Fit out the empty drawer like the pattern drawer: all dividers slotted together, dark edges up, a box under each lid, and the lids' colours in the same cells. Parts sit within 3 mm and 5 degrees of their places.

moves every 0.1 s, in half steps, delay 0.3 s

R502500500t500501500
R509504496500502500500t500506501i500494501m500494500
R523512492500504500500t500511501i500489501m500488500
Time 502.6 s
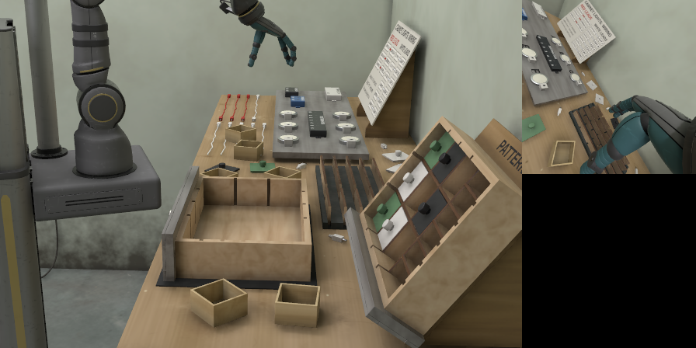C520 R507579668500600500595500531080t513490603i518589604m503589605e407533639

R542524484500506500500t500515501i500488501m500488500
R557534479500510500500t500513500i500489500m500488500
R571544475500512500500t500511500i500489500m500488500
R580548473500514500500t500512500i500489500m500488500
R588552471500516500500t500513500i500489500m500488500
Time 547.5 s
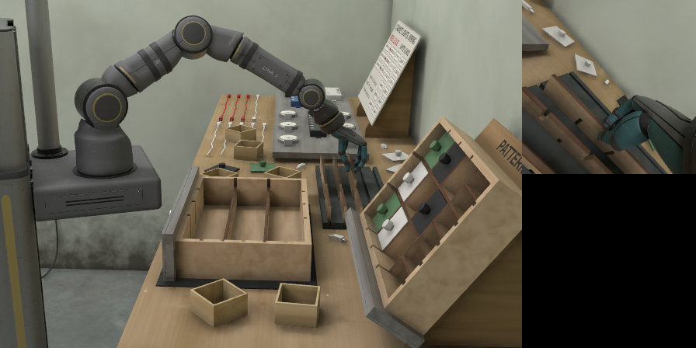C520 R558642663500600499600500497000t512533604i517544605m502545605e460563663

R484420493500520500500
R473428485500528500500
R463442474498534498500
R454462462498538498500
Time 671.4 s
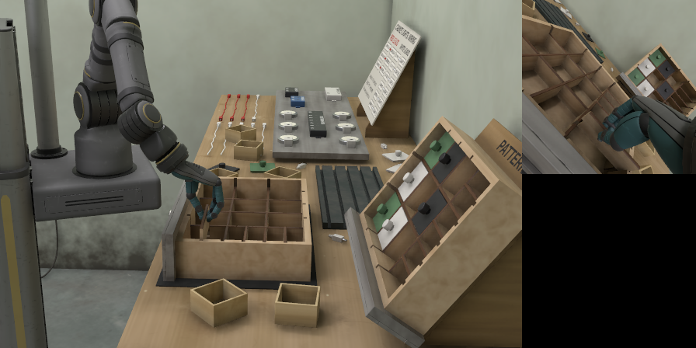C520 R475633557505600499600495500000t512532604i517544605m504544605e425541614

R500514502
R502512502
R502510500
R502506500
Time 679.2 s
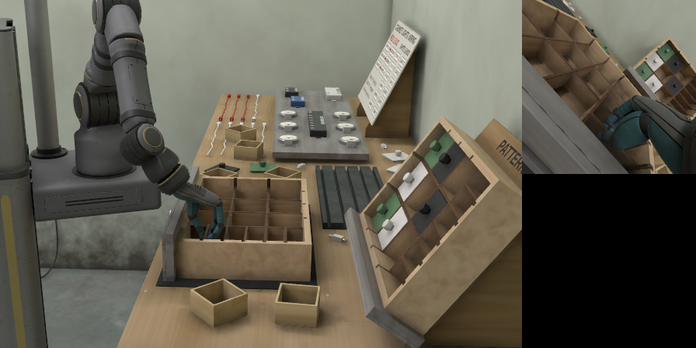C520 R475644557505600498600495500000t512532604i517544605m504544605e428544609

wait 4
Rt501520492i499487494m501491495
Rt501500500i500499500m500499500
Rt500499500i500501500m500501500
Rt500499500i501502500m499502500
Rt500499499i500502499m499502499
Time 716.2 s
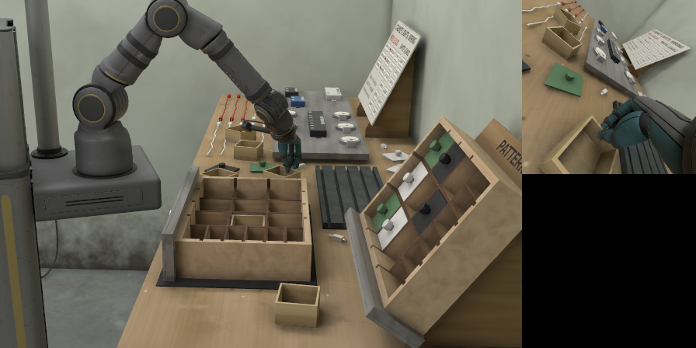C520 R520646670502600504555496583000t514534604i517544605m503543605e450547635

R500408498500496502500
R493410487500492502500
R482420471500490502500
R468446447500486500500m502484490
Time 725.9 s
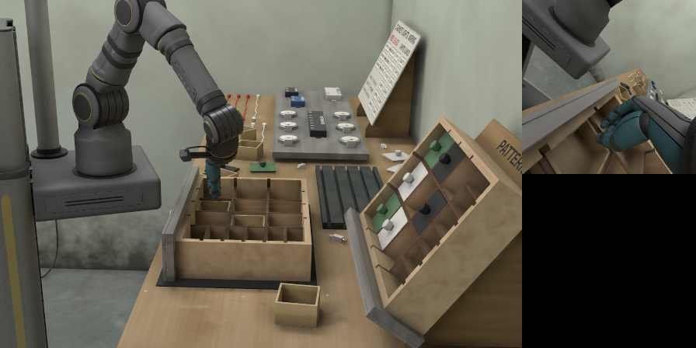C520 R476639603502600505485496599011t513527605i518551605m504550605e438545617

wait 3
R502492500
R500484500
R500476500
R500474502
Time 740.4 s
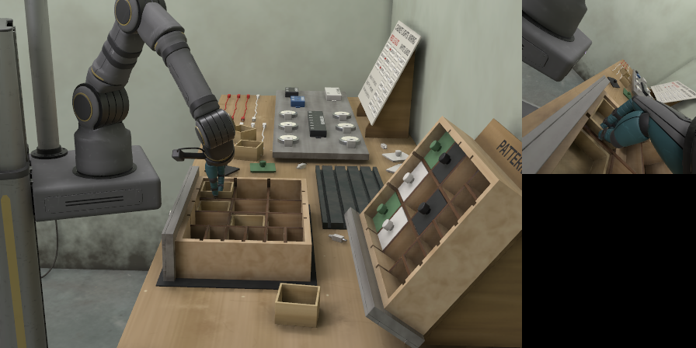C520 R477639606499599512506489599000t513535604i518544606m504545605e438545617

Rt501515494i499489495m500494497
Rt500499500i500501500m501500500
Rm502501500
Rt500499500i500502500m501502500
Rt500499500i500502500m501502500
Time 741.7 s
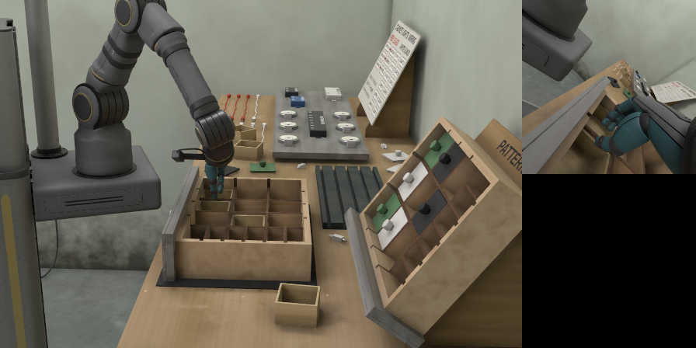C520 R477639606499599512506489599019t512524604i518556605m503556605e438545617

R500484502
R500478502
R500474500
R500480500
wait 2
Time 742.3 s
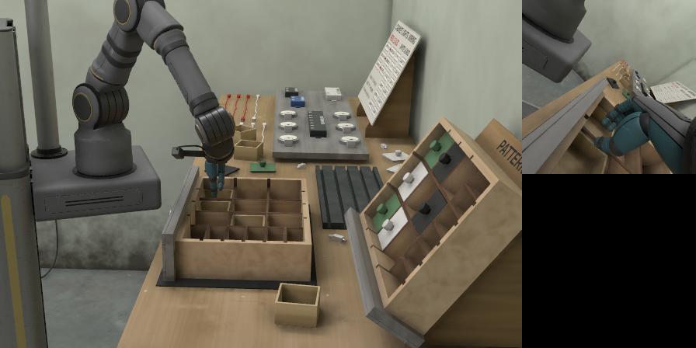C520 R477637606499599511506489599019t512523604i518556605m503555605e437544618

hold
R502482502
R503466507500502502500
R506458529
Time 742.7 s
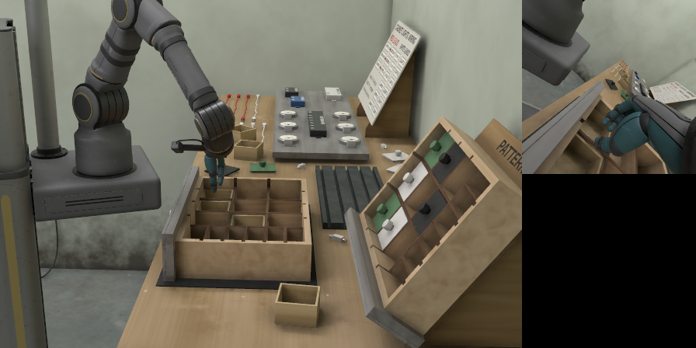C520 R476635606499599511506489599019t512523604i518556605m503555605e436543619

R509462557498504500500
R512478585498506500500
R513492601
R512502610500506500500
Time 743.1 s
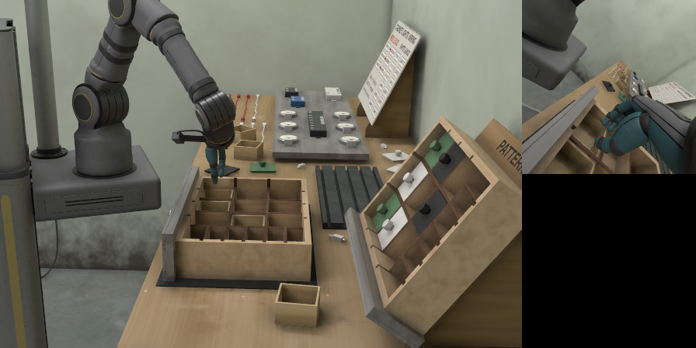C520 R477630608498599511507489599019t512523604i518556605m503555605e434541621

R513506612
R515506613500506500500
R515506613
R515504611500506500500
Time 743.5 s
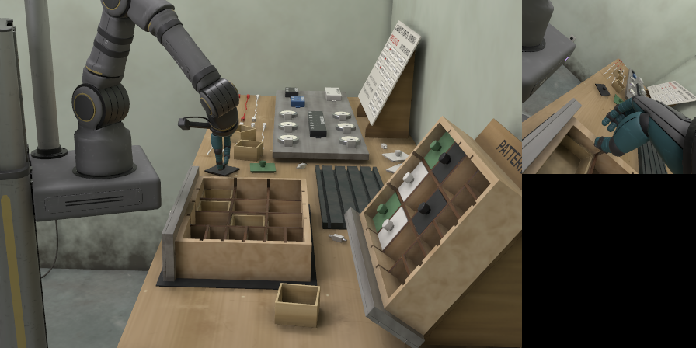C520 R479628625499599510510490599019t512523604i518556605m503555605e429537628

R515504611500506498500
R515504611500506498500
R515506613500504498500
R515506613500504500500
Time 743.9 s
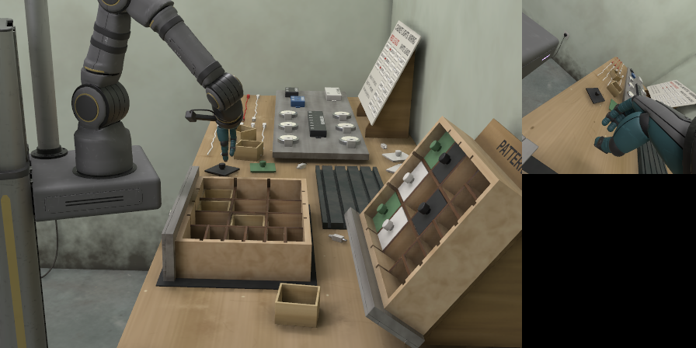C520 R481629645499600510513491599019t512523604i518556605m503555605e426535634

R517506613500506500500
R517506613500506500500
R515506613500506498500
R515506613500504498500
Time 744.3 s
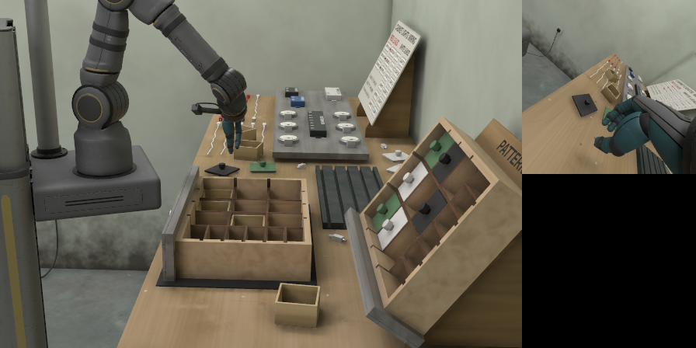C520 R484630664499600509516491598019t512523604i518556605m503555605e424535638

R516506615500504498500
R516506615500506500500
R518506615500506498500
R517506613500506498500
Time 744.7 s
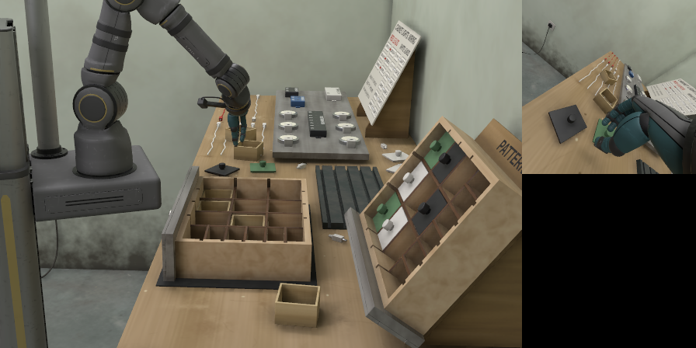C520 R486631684500600508519492598019t512523604i518556605m503555605e426535641

R517508611500504498500
R515514603500504500500
R513522591500504500500
R510532561
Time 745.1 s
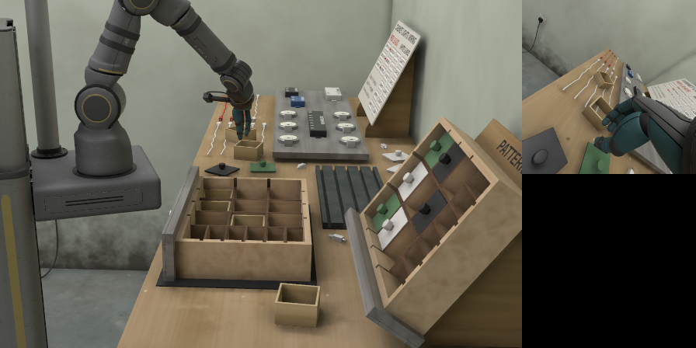C520 R489633703500600507522493597019t512523604i518556605m503555605e432537645

R506538531502502498500
R504534509
R504524499
R502514498
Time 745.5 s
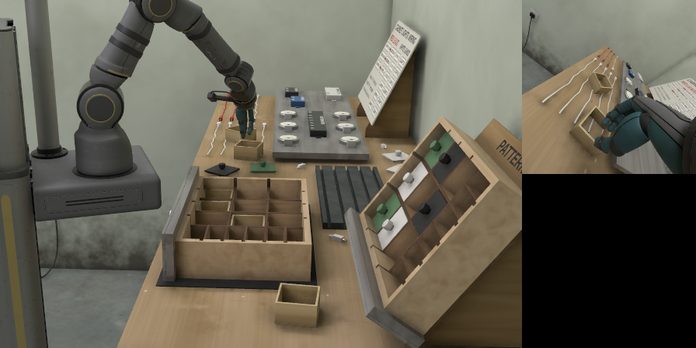C520 R491637718500600507524494597019t512523604i518556605m503555605e440541650

hold
hold
R502500500
hold
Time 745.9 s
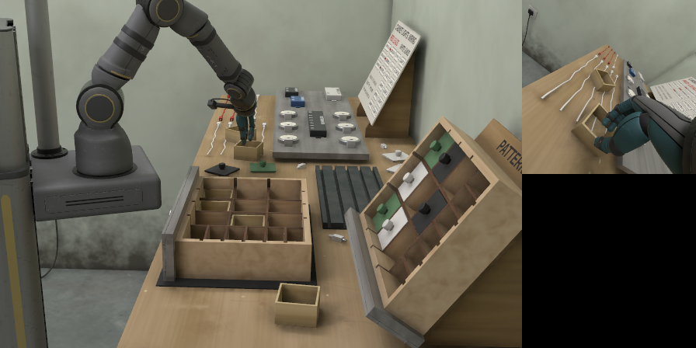C520 R491641718501600507524493597019t512523604i518556605m503555605e444544650

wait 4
R500498498
hold
hold
R500500498
hold
hold
R502506498
R502512498498500502500
R502518498
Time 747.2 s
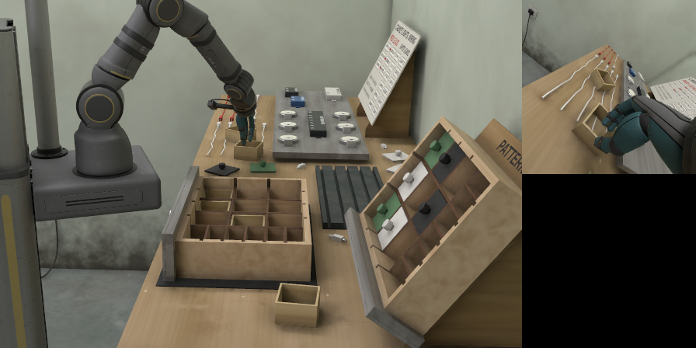C520 R491641718501600507524493597019t512523604i518556605m503555605e444544650

R500520498
R500520498
R500518498
R500512500
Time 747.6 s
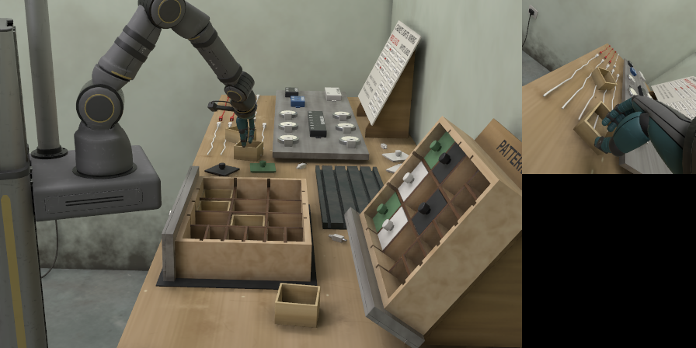C520 R491643718500600507524493597019t512523604i518556605m503555605e445544650

hold
hold
hold
Rt500503500i500498500m500498500
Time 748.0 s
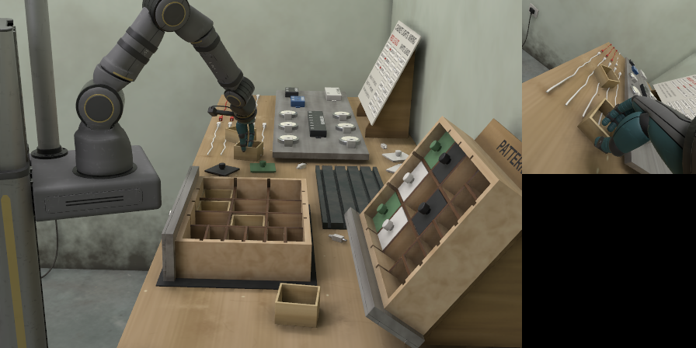C520 R491646718500600507524494597019t512523604i518556605m503555605e447546650

Rt500505500i500496500m500496500
Ri500496500
Rt500505500i500495500m500496500
Rt500504500i500495500m500496500
Rt500504500i500495500m500496500
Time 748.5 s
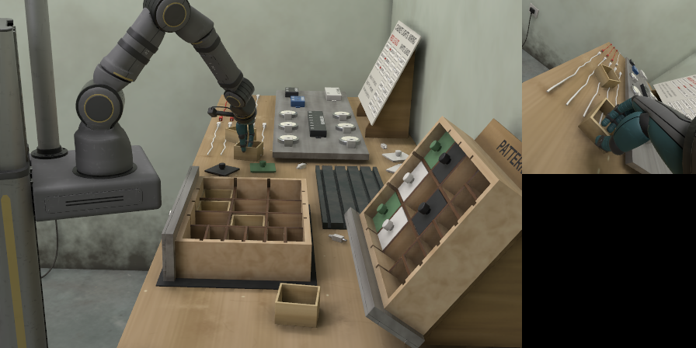C520 R491646718500600507524494597014t512526604i518553605m503553605e448546650

Rt500504500i500495500m500496500
Rt500504500i500495500m500496500
Rt500505500i500495500m500496500
Rt500499500i500500499m500495501
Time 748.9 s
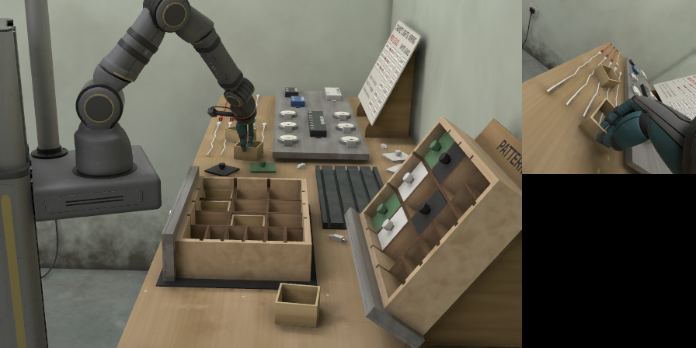C520 R491646718500600507524494597004t513531604i518548605m503548605e448546650

Rt501509497i499493497m501498499
Rt503525488i498483492m501493496
Rt506538476i498475486m501489492
Rt506539473i497474484m501487492
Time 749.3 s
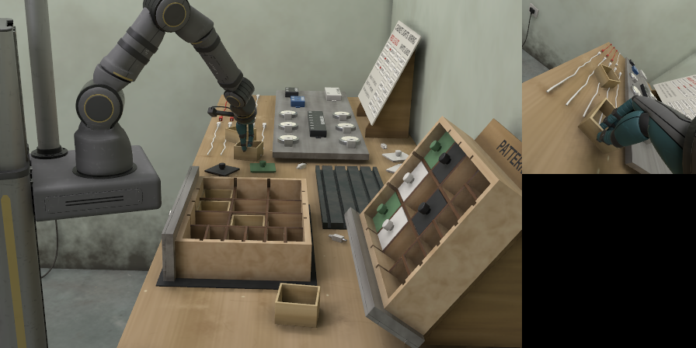C520 R491646718500600507524494597001t513531605i518546606m503545606e448546650

Rt506539473i497473483m501486491
Rt507538474
hold
hold
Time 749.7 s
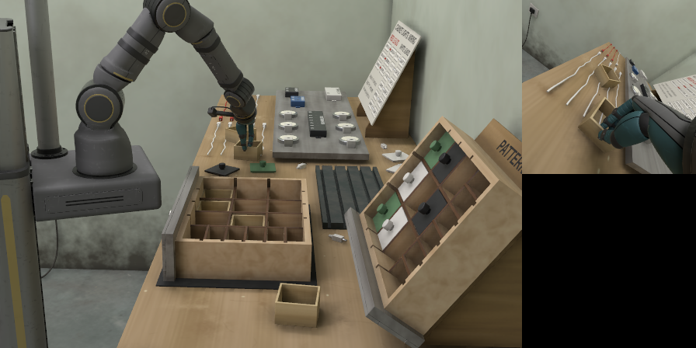C520 R491646718500600507524494597000t512535604i518544605m502545605e448546650

R502494498
R502486498
R502478500
R500472500
R500478500
hold
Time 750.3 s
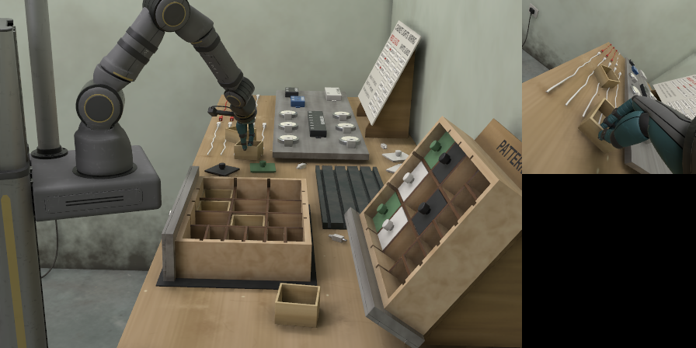C520 R491646718500600507524494597000t512534604i518544605m502545605e447546650

hold
hold
R502484500
R502468500
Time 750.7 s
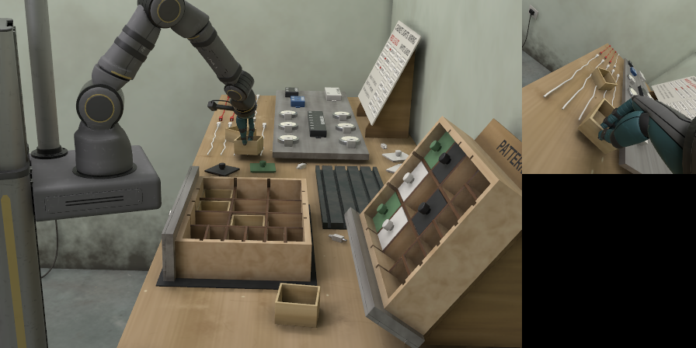C520 R491642718500600507524494597000t512534604i518544605m502545605e444544650

R502448500
R502434498500498500500
R503420493
R503414485
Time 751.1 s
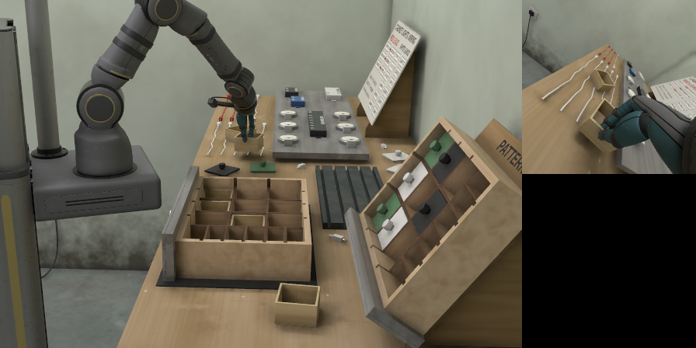C520 R491639718500600507524494597000t512534604i518544605m502545605e443543650

R509430462500498502500
R512452437500496502500
R517476415500494502500
R519490407
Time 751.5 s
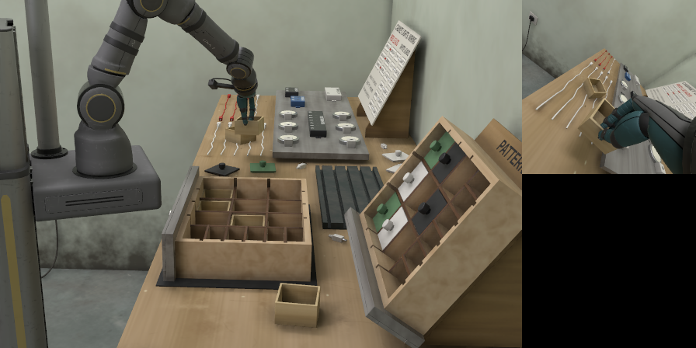C520 R491626716500600507523493597000t512534604i518544605m502545605e435539649

R519498405500494502500
R521498405
R521500405500496502500
R521498405500496500500
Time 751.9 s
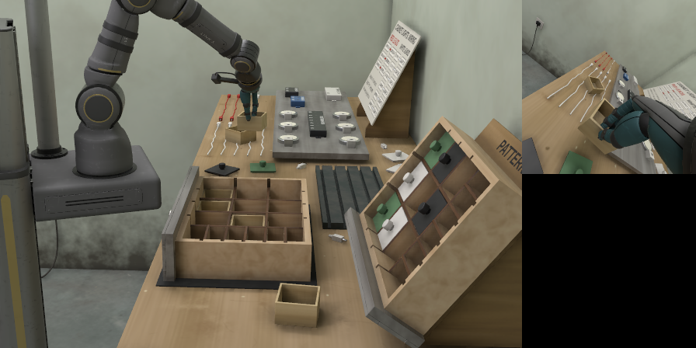C520 R494621703500600507521493598000t512534604i518544605m502545605e431537646

R519500405502494500500
R519500405
R521500405500496502500
R521500406500496502500
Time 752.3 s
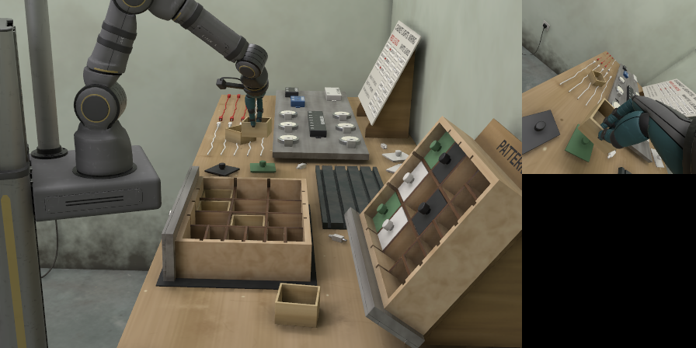C520 R497621686499600507518493598000t512534604i518544605m502545605e430536642

R521500406500494502500
R519500407
R519500405500496502500
R519500405500496500500
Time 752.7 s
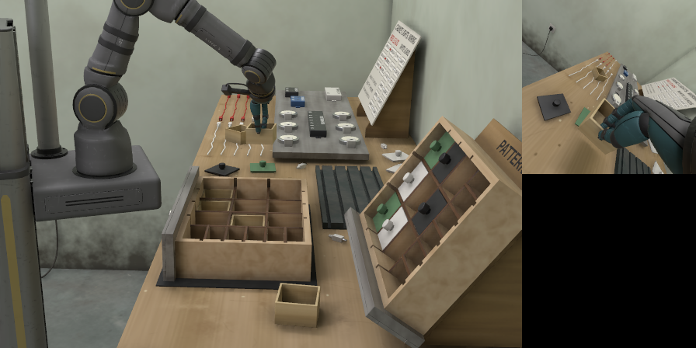C520 R500621670498600508515492598000t512534604i518544605m502545605e432537639

R519500405500496500500
R519500405500494500500
R519500407
R519500407500496502500
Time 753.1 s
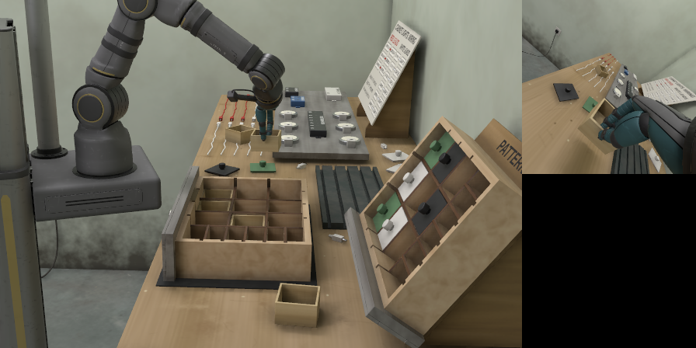C520 R503621654498600509513492599000t512534604i518544605m502545605e436539635

R521502406500496502500
R521502406500496502500
R521502406500496500500
R521502406500496500500t506538475m502486491
